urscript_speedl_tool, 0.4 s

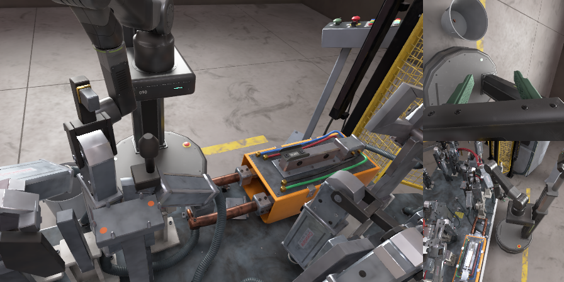R -343 662 743, -38 75 54, -43 -66 62, 72. Camera 1352, 7 67 74, 99 -10 0

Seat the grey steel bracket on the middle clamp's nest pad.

speedl(in_tool([-0.156, -0.041, -0.216, -0.06, 0.52, -0.04]), a=5)
rq_move(88)
